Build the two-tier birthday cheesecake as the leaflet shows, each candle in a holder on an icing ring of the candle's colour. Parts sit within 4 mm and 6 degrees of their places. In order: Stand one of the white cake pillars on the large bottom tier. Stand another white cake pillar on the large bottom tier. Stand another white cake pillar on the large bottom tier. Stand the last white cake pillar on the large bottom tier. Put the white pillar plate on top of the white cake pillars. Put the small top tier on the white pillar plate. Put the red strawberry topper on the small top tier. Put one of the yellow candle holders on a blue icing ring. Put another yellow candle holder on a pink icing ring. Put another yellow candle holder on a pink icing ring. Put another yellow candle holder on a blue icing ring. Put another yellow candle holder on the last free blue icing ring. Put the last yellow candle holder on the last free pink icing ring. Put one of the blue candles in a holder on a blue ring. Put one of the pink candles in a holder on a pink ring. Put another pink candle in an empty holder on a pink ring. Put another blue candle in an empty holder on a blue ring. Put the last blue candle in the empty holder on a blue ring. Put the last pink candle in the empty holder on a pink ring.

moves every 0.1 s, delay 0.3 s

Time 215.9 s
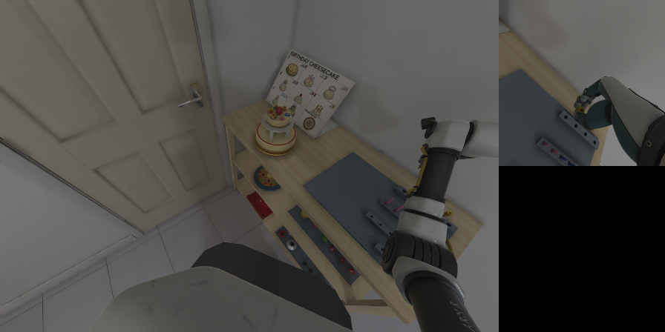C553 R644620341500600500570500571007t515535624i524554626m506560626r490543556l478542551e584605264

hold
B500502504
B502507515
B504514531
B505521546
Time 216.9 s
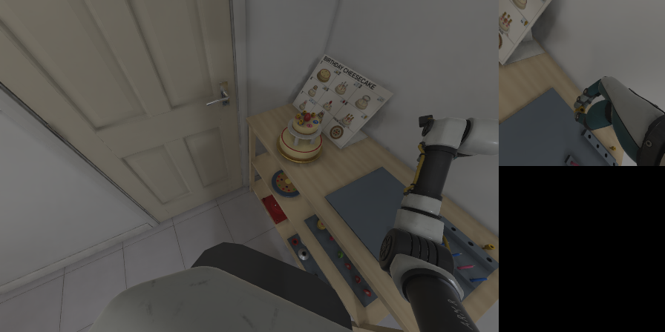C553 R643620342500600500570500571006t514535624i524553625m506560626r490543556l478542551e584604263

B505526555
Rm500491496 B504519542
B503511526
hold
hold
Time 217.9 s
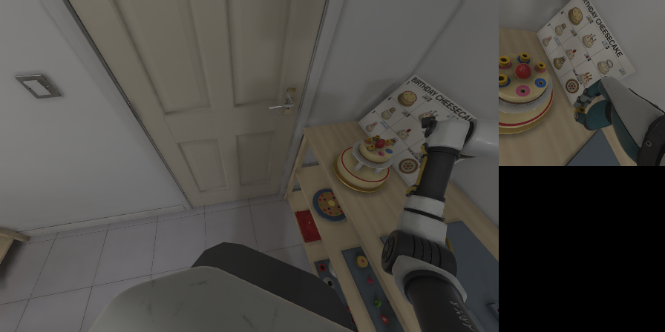C553 R644621341500600500570500571006t514535624i523553625m506560626r490543556l478542551e583604265

hold
hold
R497498503501502500500
R493498508501505500500
R489497515501509500500
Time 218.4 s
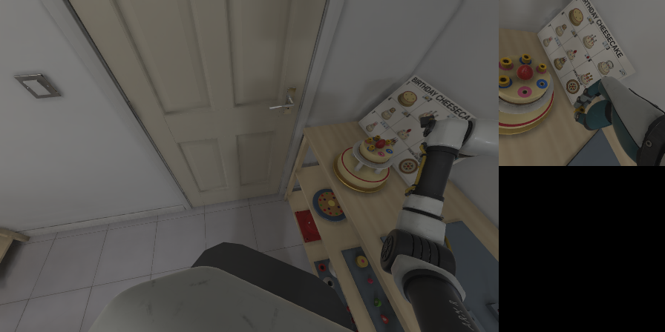C553 R644620341500600500570500571006t514535624i523553625m506560626r490543556l478542551e584604265

R485496521502513499500t501510497i500498499m499491495
R482496527503517499500
R481496530503519499500
R482497529503519499500
R484499526503516499500
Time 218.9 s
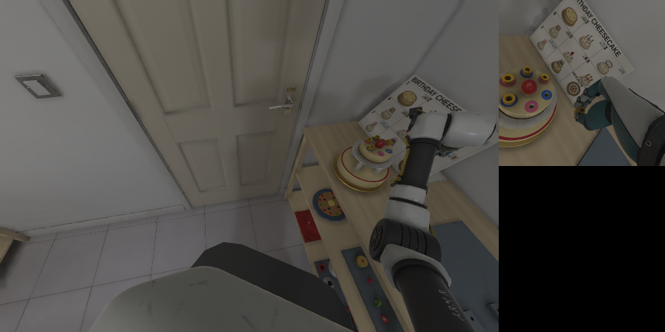C553 R640620348500600502580498560006t515535624i524553625m506559625r490543556l478542551e578603271

R487501520503512500500
R491502513502508500500
R495500506501505499500
hold
R498498499500500500500
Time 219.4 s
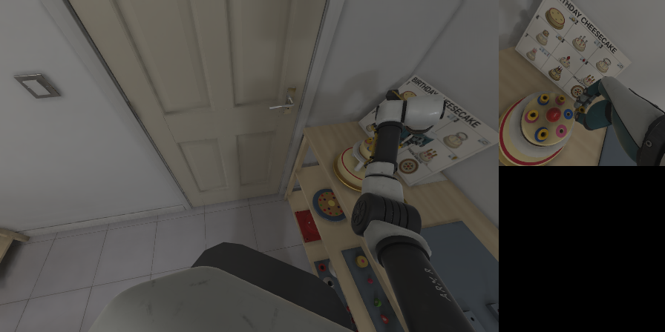C553 R633620362502600507594496535006t515535624i524553625m506559625r490543556l478542551e569594282

hold
hold
R498502499
R498506499501500500500t499511497m500492497
R497508499
R498506499
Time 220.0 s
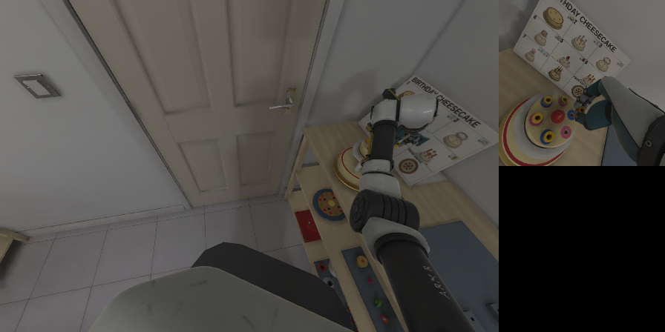C553 R632621363502600507594496533006t515535624i524553625m506559625r490543556l478542551e568593283

R498506499
R498506499
R498506499
hold
hold
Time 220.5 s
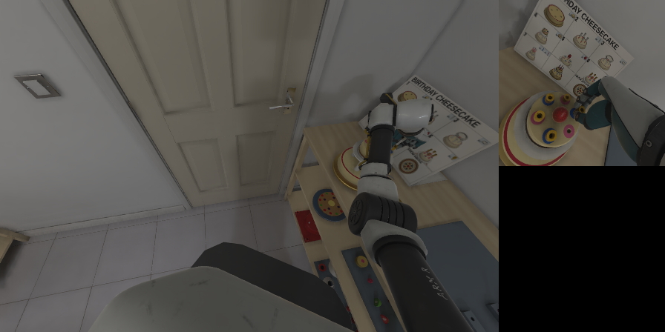C553 R631624363502600508594495533006t515535624i524553625m506559625r490543556l478542551e568595282

hold
hold
hold
R498501499498500501500
R498503499496500501500t499508498i500499500m500493497
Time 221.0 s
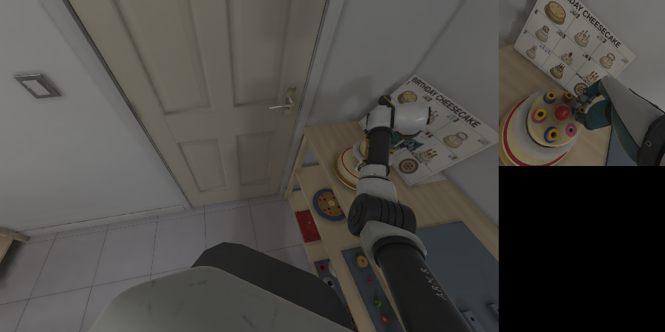C553 R631626363502600508594495533006t515535624i524553625m506560625r490543556l478542551e567595282

R498502500496500500500t500503499m500498499
R498500500t500499500i500501500m500501500
Rt500497500i500503500m500503500
Rt500495500i500506500m500505500
Rt500491500i501516500m500510500r500498504l500499501
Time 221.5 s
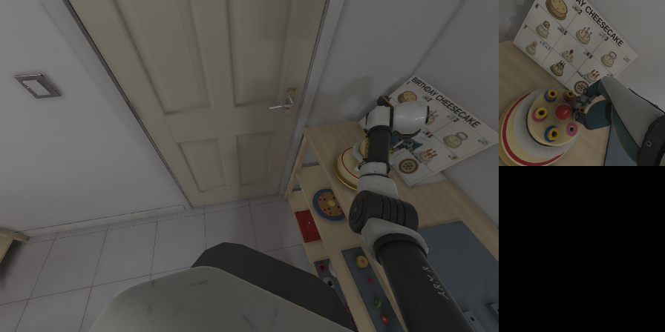C553 R631628363501600504594498533007t515535624i524553625m506560625r490543556l478542551e568593283

Rt500494500i500512500m500506500r500499504l501498505
Rm500502500r500498507l500499504
Rl500499503
Rr500500504l500500502
Rr500500502
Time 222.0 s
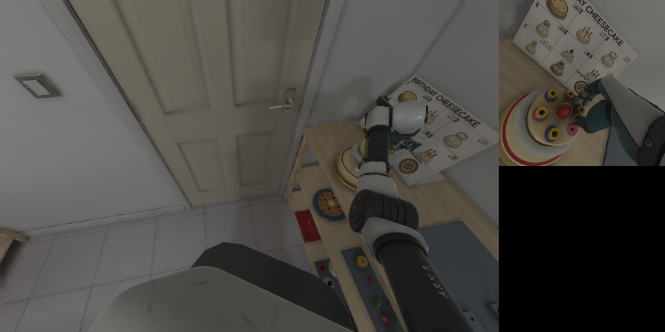C553 R631628363501600504594498533026t515527625i525566625m506569626r490541559l478540553e568593283

Rr500500502l501500502
Rr500500502
R498495499r500500502l500500502
R498489499
R499480499l500500501
R499473499t500496500i499504500m500504500
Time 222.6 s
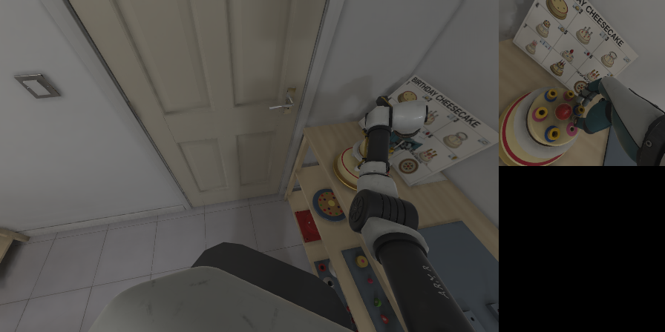C553 R631628363501600504594498533027t515526624i524568625m506568625r490541565l479540558e568593283

R499474499
R499479499l501499501
R499488499i500501500
R499494499
hold
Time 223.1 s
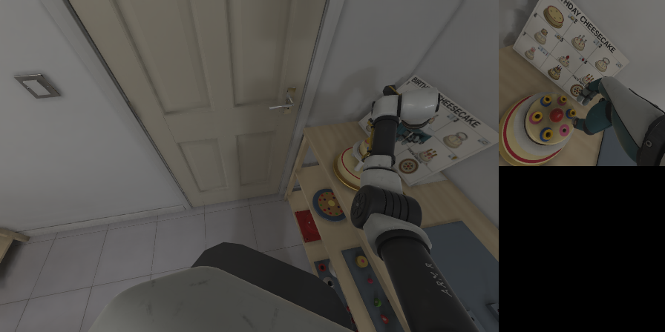C553 R631618363501600504594497533033t515523624i523571625m506571625r490540566l478540559e568591285

hold
B501498497
B503494486
B507487471
B510480457
B512474445
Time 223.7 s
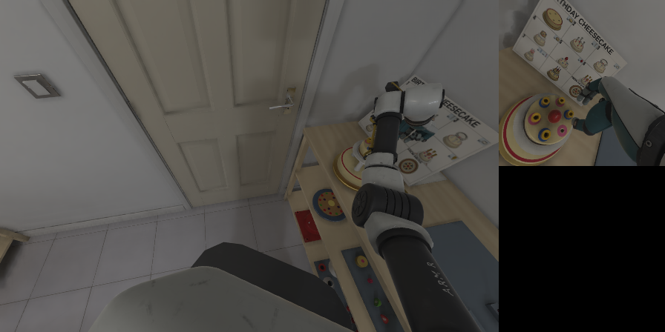C553 R631616362501600504594497533034t515522624i523571625m506572625r490540566l479539560e569590285

B514470436
B516467428
B516466426
B515466428
B515468431
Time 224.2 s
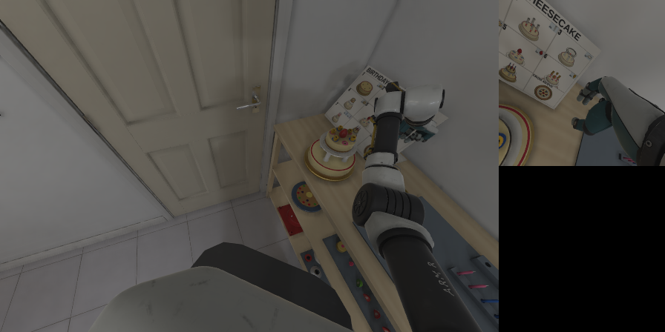C553 R632616362502600503594497533034t515522624i523571625m506572625r490540566l479539560e569589285

B513472440
B511477450
B508483463
B505490479
hold
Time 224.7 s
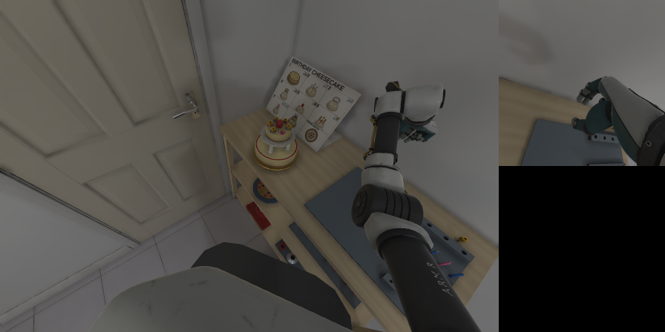C553 R631616362501600504594498533034t515522624i523571625m506572625r490540566l479539560e567590285

hold
hold
hold
hold
hold
